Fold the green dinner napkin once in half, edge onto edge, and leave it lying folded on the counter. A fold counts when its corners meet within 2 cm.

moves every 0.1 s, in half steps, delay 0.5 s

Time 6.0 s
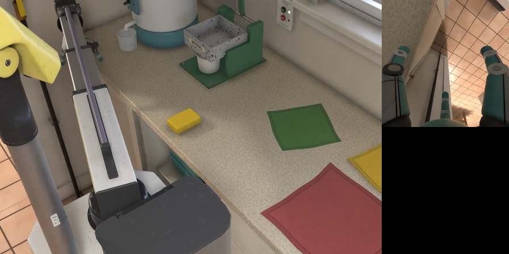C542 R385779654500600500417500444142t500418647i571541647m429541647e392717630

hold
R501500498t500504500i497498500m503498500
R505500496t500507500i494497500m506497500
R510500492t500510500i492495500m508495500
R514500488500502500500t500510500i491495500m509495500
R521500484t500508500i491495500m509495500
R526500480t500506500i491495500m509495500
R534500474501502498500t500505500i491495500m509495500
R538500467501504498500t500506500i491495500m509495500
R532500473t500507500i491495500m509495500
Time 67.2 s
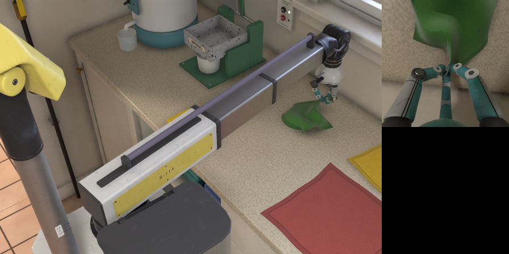C542 R601786597500600501478500598005t500492646i509508648m491508647e583725580

R500464500e501464503
hold
hold
hold
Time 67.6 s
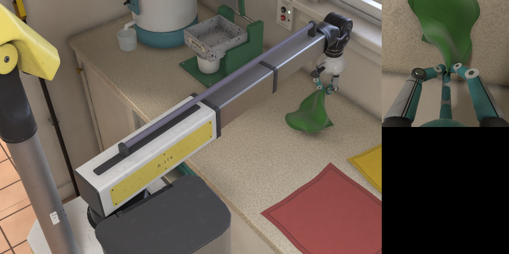C542 R601776597500600501478499598005t500492646i509508648m491508647e583715580

hold
hold
hold
hold
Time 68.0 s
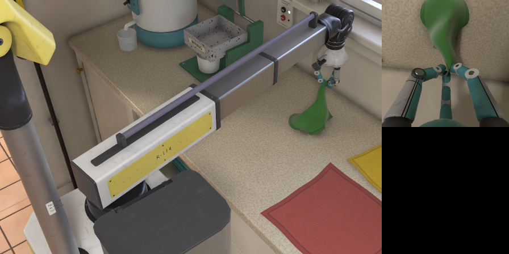C542 R601770597500600501478500598005t500492646i509508648m491508647e583708580

R500496500
R500484500e500484500
R500466500e500468500
R498450499e500456500
R498442499e500452500
R500444500e501452503
R500450500e501452503
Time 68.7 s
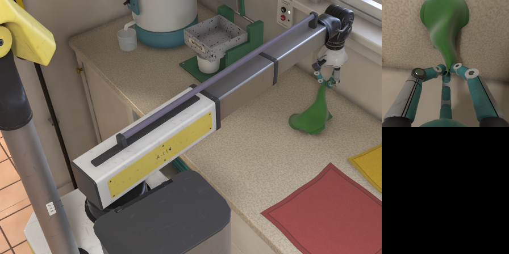C542 R601770597500600501478499598005t500492646i509508648m491508647e583707580

R500466500e501466503
hold
hold
hold
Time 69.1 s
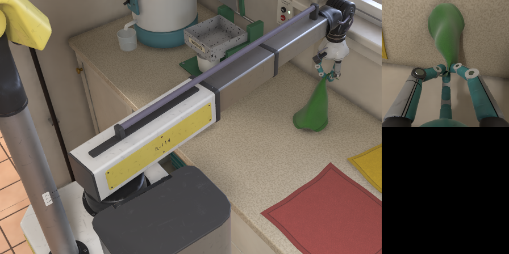C542 R601761597500600501478499598005t500492646i509508648m491508647e583698580

hold
hold
R498498499
R481498496
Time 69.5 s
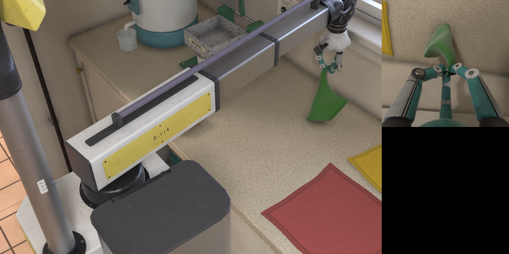C542 R601755597500600501478500598005t500492646i509508648m491508647e583693580

R444500488
R407500480
R398500477
R427498482
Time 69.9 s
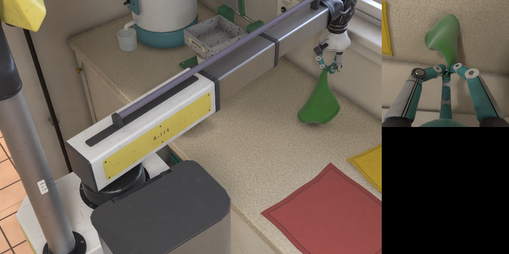C542 R601755597500600501478499598005t500492646i509508648m491508647e583694580

R466500491
hold
hold
hold
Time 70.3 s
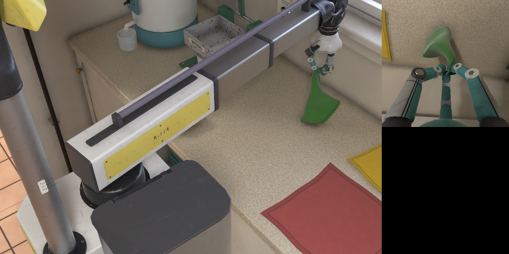C542 R591755595500600501478499598005t500492646i509508648m491508647e573694577

hold
R500498500
R500490500e501490503
R500474500e501476503
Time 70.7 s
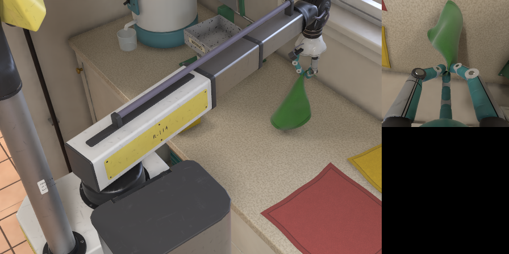C542 R582755593500600501478499598005t500492646i509508648m491508647e564694574

R500458500e501460503
R500444500e501452503
R500438500e501452503
R500438500e502452501
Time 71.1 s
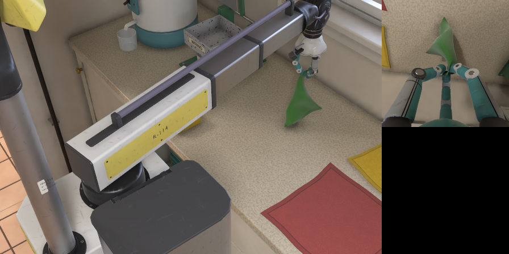C542 R582755593500600501478499598005t500492646i509508648m491508647e564693575

R500440500e502452501
R500440500e502452501
R500440500e501452503
R500444500e501452503
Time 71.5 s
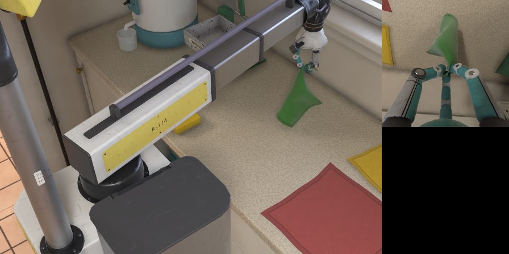C542 R582748593500600501478499598005t500492646i509508648m491508647e564686575

R500458500e501458503
R500476500e501476503
hold
hold
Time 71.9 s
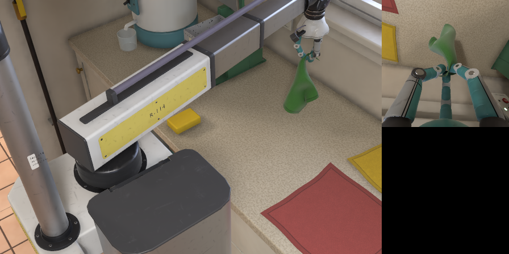C542 R582737593500600501478499598005t500492646i509508648m491508647e564674575

hold
hold
hold
hold
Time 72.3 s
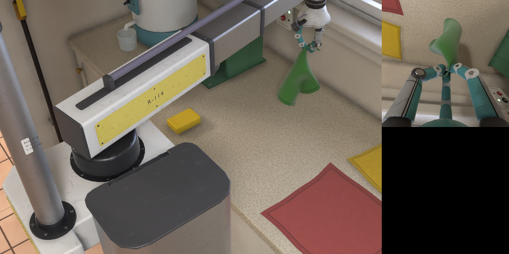C542 R582730593500600501478499598005t500492646i509508648m491508647e564668575

hold
hold
hold
hold
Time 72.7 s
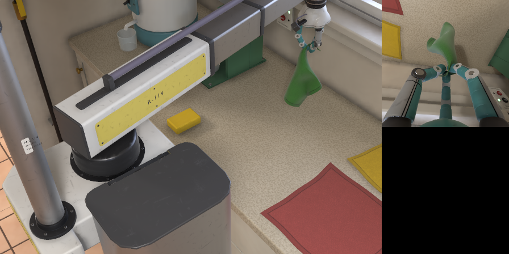C542 R582730593500600501478499598005t500492646i509508648m491508647e564668575

hold
hold
hold
hold
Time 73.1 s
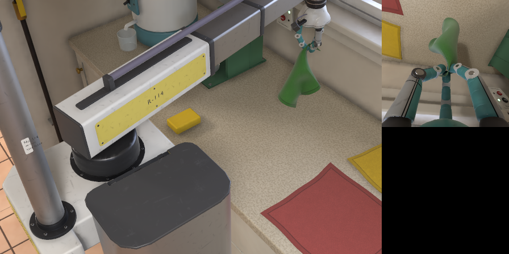C542 R582730593500600501478499598005t500492646i509508648m491508647e564668575

hold
hold
hold
hold
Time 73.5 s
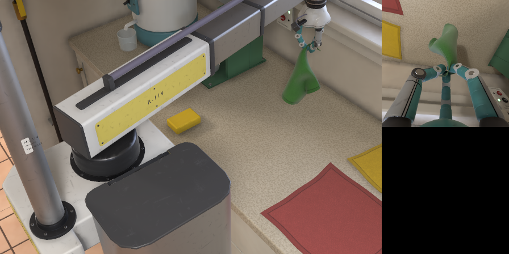C542 R582730593500600501478499598005t500492646i509508648m491508647e564668575

hold
hold
hold
R500508500e500508500
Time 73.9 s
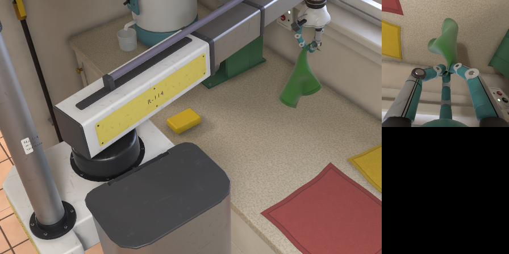C542 R582730593500600501478499598005t500492646i509508648m491508647e564668575

R500522500e500524500
R500540500e500538500
R500554500e500546500
R498562499e500548500
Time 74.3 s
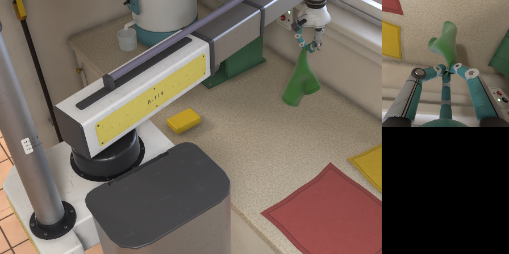C542 R582730593500600501478499598005t500492646i509508648m491508647e564668575

R498560499e500548500
R500560500e501548503
R500560500e501548503
R500560500e501548503
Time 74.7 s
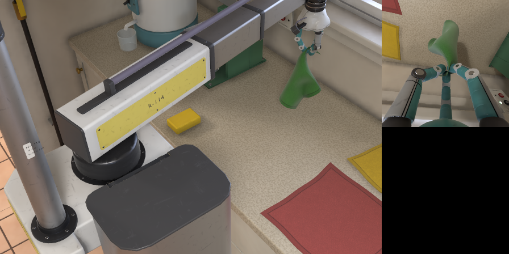C542 R582734593500600501478499598005t500492646i509508648m491508647e564672575

R500556500e502548501
R500544500e502544501
R500526500e502526501
hold
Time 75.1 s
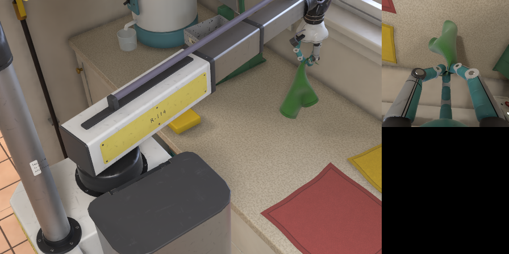C542 R582744593500600501478499598005t500492646i509508648m491508647e564683575

hold
hold
hold
hold
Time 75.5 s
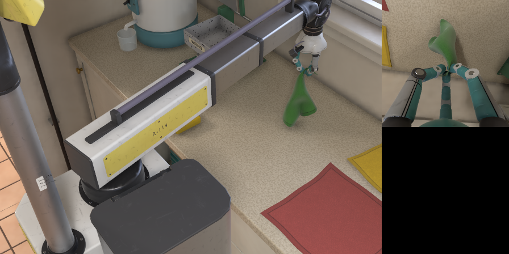C542 R582754593500600501478499598005t500492646i509508648m491508647e564692575

hold
R491500495
R468500479
R435500457
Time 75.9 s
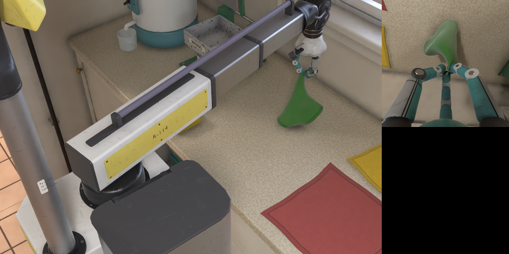C542 R582755593500600501478499598005t500492646i509508648m491508647e564693575

R417500444
R426500449
R457500470
R486502489
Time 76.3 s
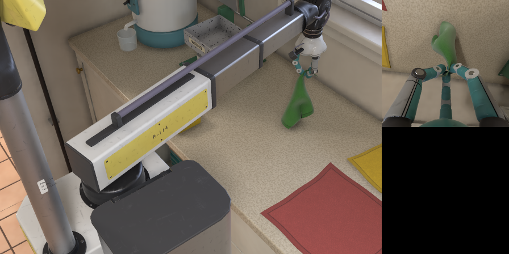C542 R581755592500600501478499598005t500492646i509508648m491508647e564693574

hold
hold
hold
hold
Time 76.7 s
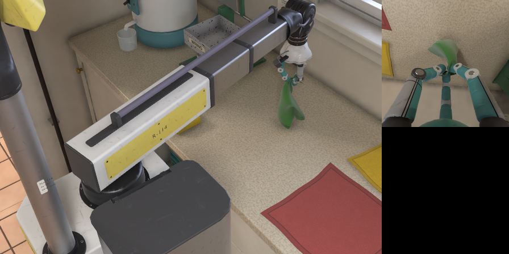C542 R566755582500600501478499598005t500492646i509508648m491508647e548693563

R500504500
R500516500e501518503
R500534500e501532503
R500548500e499544502
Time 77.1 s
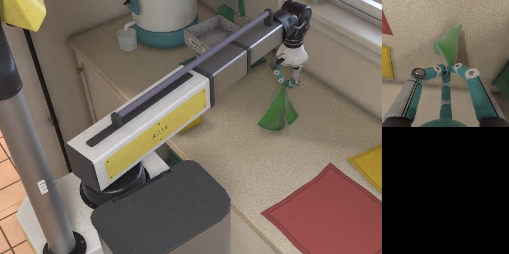C542 R566755582500600501478499598005t500492646i509508648m491508647e548694563

R500550500e499548502
R500540500e499540502
R500522500e499522502
hold
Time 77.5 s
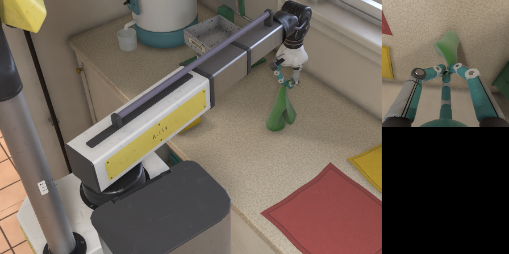C542 R566756582500600501478499598005t500492646i509508648m491508647e548695563

hold
hold
R497500498
R479500488
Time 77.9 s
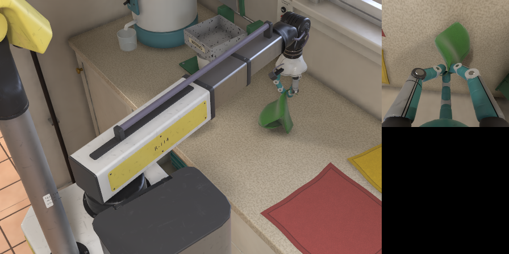C542 R566766582500600501478500598005t500492646i509508648m491508647e548704563

R449500468
R425500451
R426500449
R455500466
